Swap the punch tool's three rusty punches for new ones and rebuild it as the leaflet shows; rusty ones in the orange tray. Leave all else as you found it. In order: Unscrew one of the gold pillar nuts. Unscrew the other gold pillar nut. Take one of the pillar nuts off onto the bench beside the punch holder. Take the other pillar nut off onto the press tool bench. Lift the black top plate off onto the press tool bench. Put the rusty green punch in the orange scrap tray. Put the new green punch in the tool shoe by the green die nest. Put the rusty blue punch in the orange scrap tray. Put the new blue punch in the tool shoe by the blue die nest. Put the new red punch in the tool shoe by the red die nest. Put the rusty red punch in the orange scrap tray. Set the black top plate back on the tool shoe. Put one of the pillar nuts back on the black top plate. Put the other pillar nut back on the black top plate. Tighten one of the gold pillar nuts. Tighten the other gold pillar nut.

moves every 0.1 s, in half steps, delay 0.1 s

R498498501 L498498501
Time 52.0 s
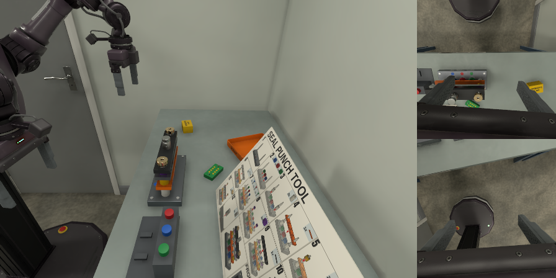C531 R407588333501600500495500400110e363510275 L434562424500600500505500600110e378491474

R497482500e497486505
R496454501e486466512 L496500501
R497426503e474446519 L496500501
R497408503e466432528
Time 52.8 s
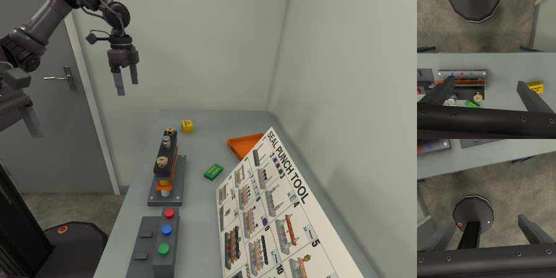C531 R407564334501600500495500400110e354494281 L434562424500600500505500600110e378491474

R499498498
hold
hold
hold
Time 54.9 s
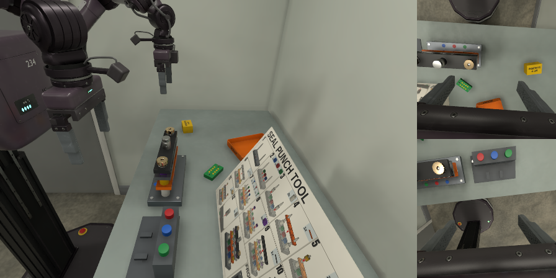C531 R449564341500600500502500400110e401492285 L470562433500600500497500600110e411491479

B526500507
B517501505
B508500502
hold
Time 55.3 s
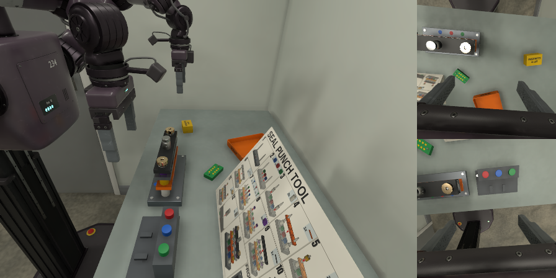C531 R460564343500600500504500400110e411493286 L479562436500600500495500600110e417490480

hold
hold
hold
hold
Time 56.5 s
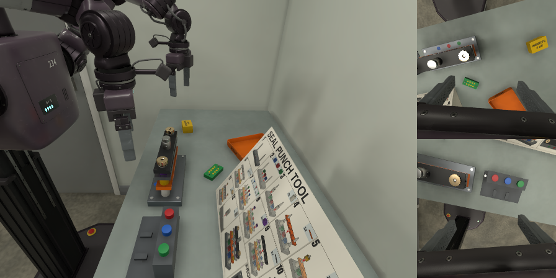C531 R461567347500600499542499409103e412489290 L477566433500600500536500593103e415486476

R513528537502396499461 L486530478500608500461
R511528538502396499500 L486530478498608501500e513508497
R510528536502396499500 L485530476497608500500e514512498
R510528536500396500500 L485530479499606498500e515510496
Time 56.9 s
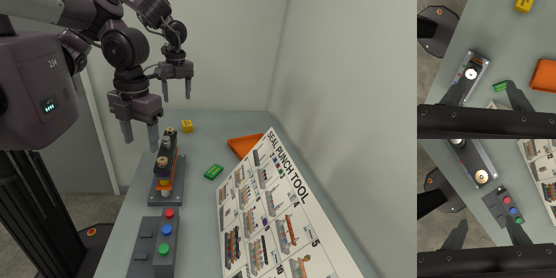C531 R464574355500600499594500467059e417488297 L475573428499600500593500537070e416487475

R510528536500396500500e537510532 L485530479500606500500e520512496
R513528537502396499500e543518526 L486530478500608500500
R514530535502396499500e531508534 L487530475500608500500
R511530535502398499500e522498544 L485528476499606498500e515508490
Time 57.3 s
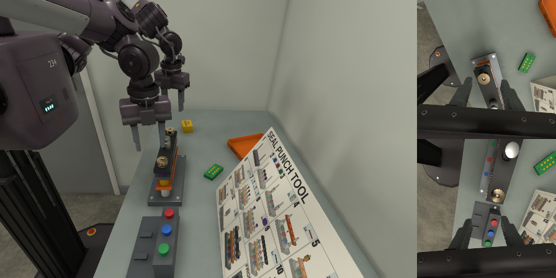C531 R467580363500600499589500545050e424489304 L472580423500600500590500456050e419488474

R507528533500402500500e516496547 L485528479499602498500e518514493
R507520530500420500500e512496539 L489522483500584500500
R505514522502442499500e510498528 L491516489500562500500
R501506510502468499500 L494508492500534500500
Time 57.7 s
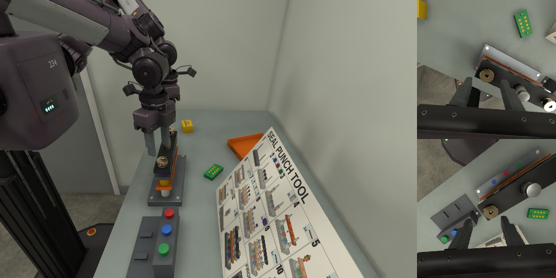C531 R470586370500600499538501593050e428488313 L469586418500600500536500407050e421489471

R498502501
hold
hold
hold
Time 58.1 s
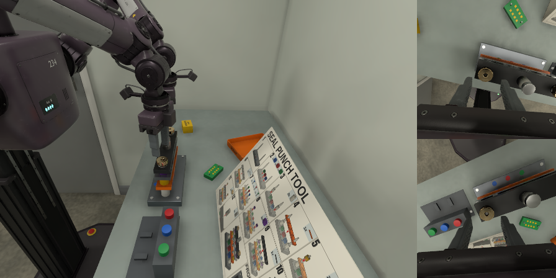C531 R471588372501600500524500597050e428488314 L469587417500600500522500402050e421488470

hold
L496498501
hold
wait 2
R497524500e523526496 L497526500
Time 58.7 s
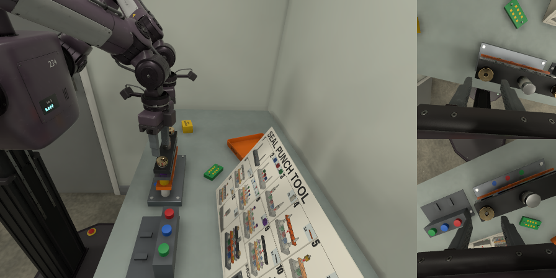C531 R471588372501600500525500597050e428488314 L469587417500600500522500402050e421488471

R499552498e537540495 L496552501e534540513
R500558500 L498558501e538546515
R500550500500500500460 L500550503499500498460e528532505
R497530500500500500460 L496530501499500498460e514516498
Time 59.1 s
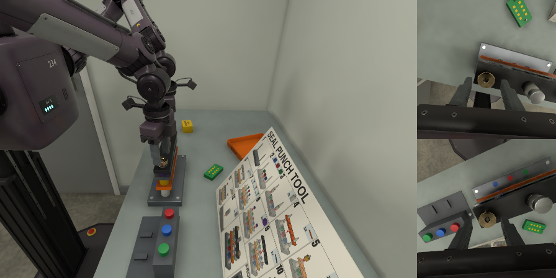C531 R471596371500600500525500597050e434493314 L469596418500600500522500402050e426494472

R494508500500500500460 L494508500500500500460
hold
R497498500502500499460 L496498498500500500464
R499498498500500500500 L497498500
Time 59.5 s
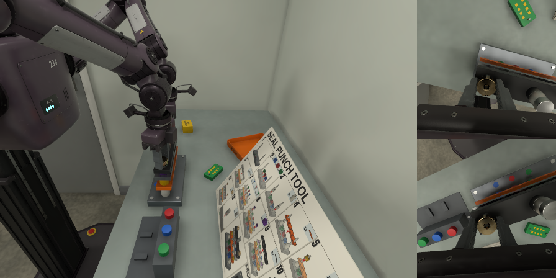C531 R471600372500600500525500597032e435495314 L469600418500600500522500402031e428496472

hold
hold
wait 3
R499498498500458500500e507512496 L497498500500456500500
R499498498500416500500 L497498500500410500500
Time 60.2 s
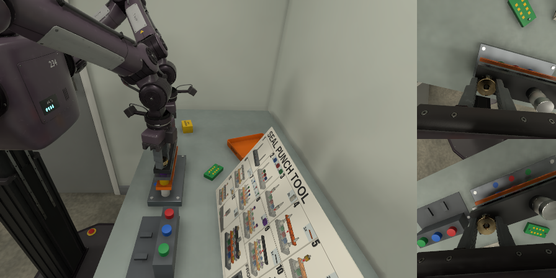C531 R471600372500600500520500598031e435495314 L469600418500600500527500404031e428496472

R499498498500402500500e504504502 L497498500500396500500
R499498498502400499500 L497498500500396500500
R499498498502400499500e504504499 L497498500500394500500e511520509
R497498497500400500500 L497498500500394500500
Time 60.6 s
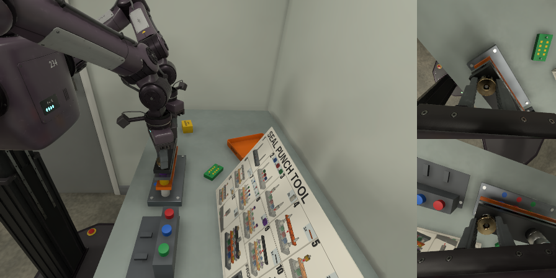C531 R471600372500600500449501586031e435496314 L469600418500600500587500451031e430501476

R497498497500398500500e503502503 L497498500500394500500
R497498497500400500500 L497498500500394500500
R499498496500400500500e501500504 L497498500500394500500e508518506
R499498496501400502500e504506499 L497498500500396500500
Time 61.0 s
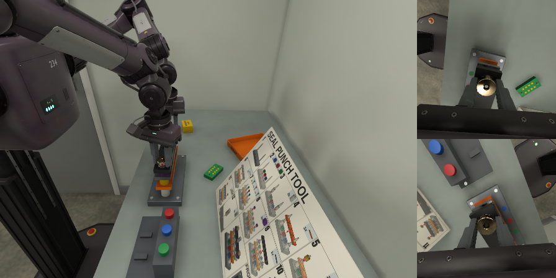C531 R471600372501600499404501526031e435496314 L469600418500600500596500530031e432506478

R500498497501400502500e503504500 L497498500500394500500
R500498497500400500500e506504500 L497498500500394500500e503504497
R500498497500400500500 L497498500500396500500e502498496
R500498497500400500500 L496498498500402500515
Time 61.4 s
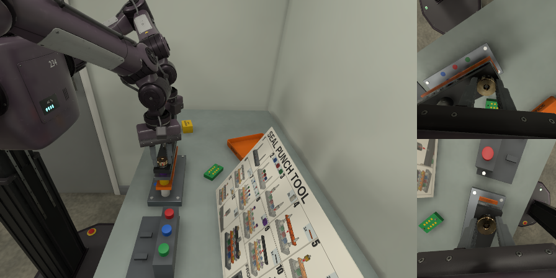C531 R471600372500600500412500452031e436496313 L469600418500600500545500589031e432508479

R500498497500400500500 L496498498500434500509
R500498497500408500514 L496498498500470500500
R500498497500438500509 L496498498500490500500
R500498497500470500500 L499498498500504500500
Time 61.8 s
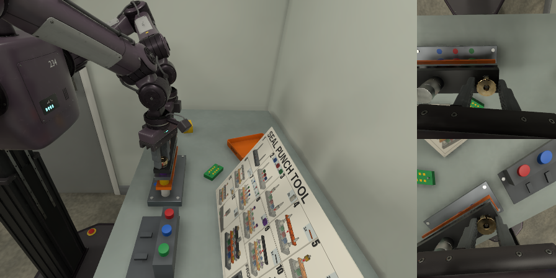C531 R471600372500600500464500407031e434492316 L468600418500600500504500600040e433510480

R500498497500488500500 L499500498500546500500e498488491
R499498498500504500500 L499500498500588500500
R497498500499546498500 L497498500500606500500
R496498501499588498500 L497498500500608500500e495480488
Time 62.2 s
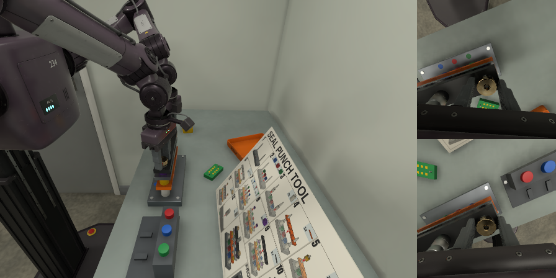C531 R471600371500600500465500406040e433492317 L469600418500600500547500588040e432508479

R497500500500604500500 L499498498500608500500
R499500498500608500500 L497498500500608500500e493478485
R499500498500608500500 L497498500500606500500
R497498500500608500500e512520490 L497498500500608500500
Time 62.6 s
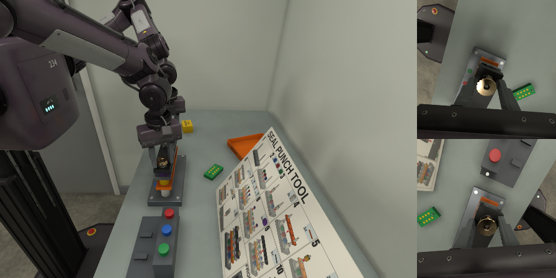C531 R471600372500600499409500459040e436497313 L469600418500600500597500525040e431503477

R497498500500608500500 L497498500499608498500
R497498500499608498500 L497498500499608498500e491478484
R497500500499608498500 L497500500500608500500
R497500500500606500500 L497498500502608499500
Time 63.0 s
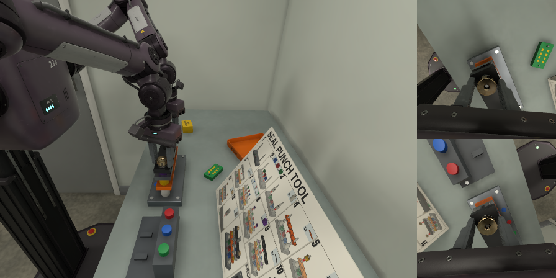C531 R471600372500600499408501540040e438501310 L468600418500600500584500446040e428498474

R497500500500608500500e510520494 L498498501500608500500e500496494
R498498501500608500500 L497498500500606500500e506506500
R498498501499606498500 L497498500499606498500e504504499
R498498501499608498500 L497500500500608500500e504504499
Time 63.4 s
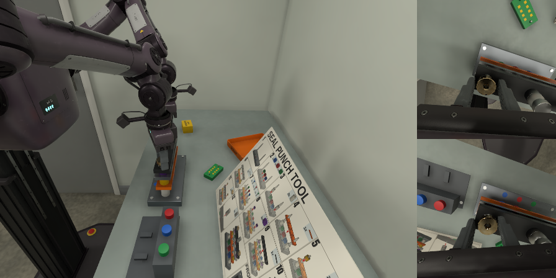C531 R471600372500600500467500594040e440506308 L468600418500600500517500402040e428496473

R497498500500608500500e504506502 L498500501500608500500
R497500500500608500500e503500503 L499498498500608500500e500498494
R497498500500608500500e503504503 L497498500500608500500e504506502
R497500500500608500500e501500504 L497500500500608500500
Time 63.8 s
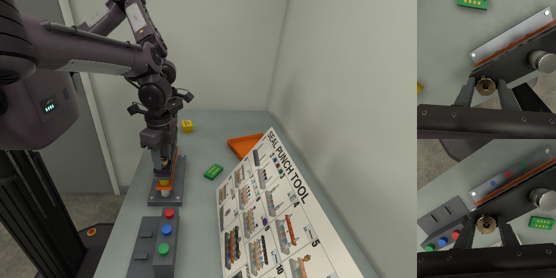C531 R471600372500600500556500583040e441508307 L468600418500600500431500428040e428496473

R497498500500608500500 L498498501500608500500e504504499
R497498500500608500500e503502503 L497498500500608500500
R497500500498608501500e501498507 L497500500500606500500e504506502
R497498500498606501500 L497498500500608500500
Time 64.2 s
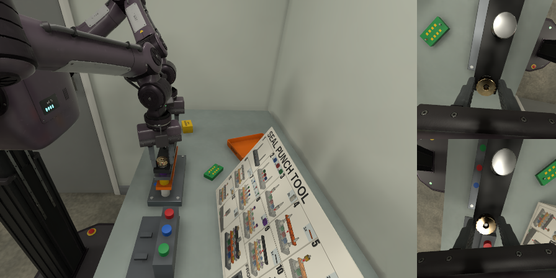C531 R471600372500600500597500525040e441508307 L468600418500600500400500492040e427496472

R497498500499608498500e501500504 L498498501500608500500e504506502
R497500500499608498500e501496504 L497498500500608500500
R498498501500608500500e504504502 L497500500500608500500
R497498500500608500500e501500502 L497498500500602500460
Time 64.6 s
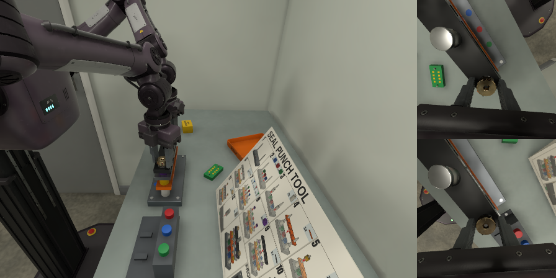C531 R471600372501600499584499445040e441508307 L468600418500600500427500568040e427496472

R499498498500608500500 L497498500500566500500
R497500500500600500460e506512500 L498498501500530500500
R497500500500568500500 L498500501500510500500
R497498500500530500500
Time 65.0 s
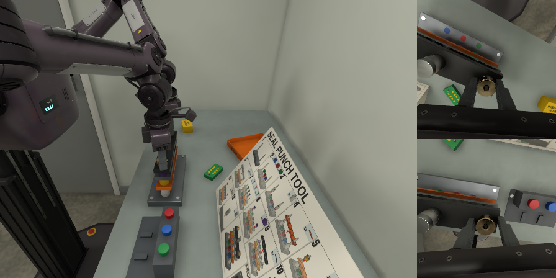C531 R471600371500600500523499403040e442509307 L468600418500600500461500592031e426492470

R498498501500510500500
R498500501
hold
hold
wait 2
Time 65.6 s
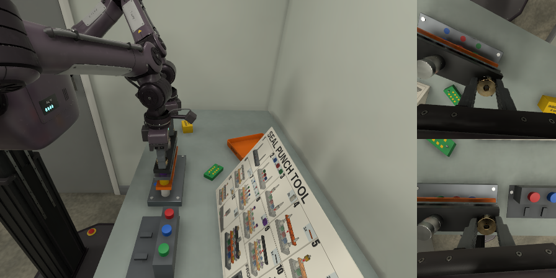C531 R471600372500600500515500401031e442510307 L468600418500600500461500592031e426492470

R499500498500454500500 L500500500500454500500
R499500498500408500500e495484507 L500498500500408500500
R499500498500392500500 L498498501500392500500
R499500498500390500500 L498498501500392500500
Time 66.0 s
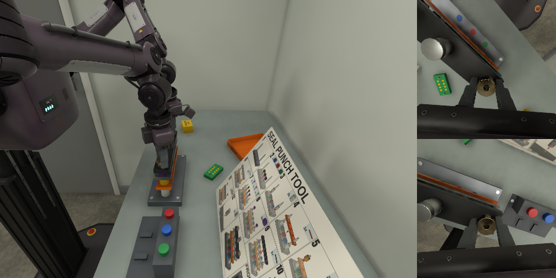C531 R471600372500600500555499417031e441508308 L468600418500600500426500567031e427495471

R499500498500390500500e491478511 L498498501500392500500
R500500497500390500500 L498498501500392500500
R500500497500390500500 L497498503500390500500
R500500497500390500500e492478512 L497498503500390500500e511520509
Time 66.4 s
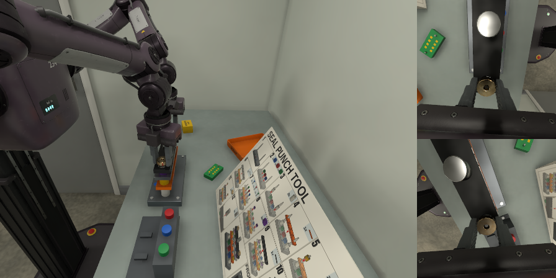C531 R471600372500600499599499484031e439504309 L469600417500600500400500491031e429500475

R500500497500390500500 L496498501500392500500
R500500497500390500500 L496498501500392500500
R500500497500390500500e489478515 L496498501500390500500
R500500497500390500500 L496498501500392500500
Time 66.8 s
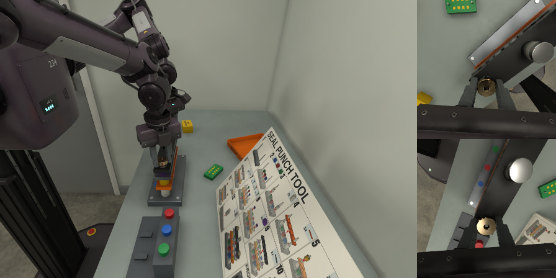C531 R471600372500600500578500562031e437499312 L469600418500600500440500420031e431505478

R500500497500390500500e498492510 L494498500500392500500e507516505
R500500497500390500500 L494498500500390500500e502502499
R500500497500390500500e503502503 L494498500500392500500e500498497
R500500497500390500500 L493498498500392500500
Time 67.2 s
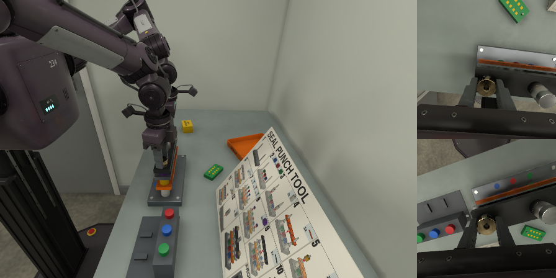C531 R471600372500600499497501600031e435496314 L469600418501600500528500404031e432508479

R502500499500390500500e506506500 L493498498498392501500e500500497
R502500499502390499500 L493498498498392501500e500496494
R502500499502390499500e504504502 L495498497500392500500e504504499
R502500499500390500500 L495498497500392500500e503498495
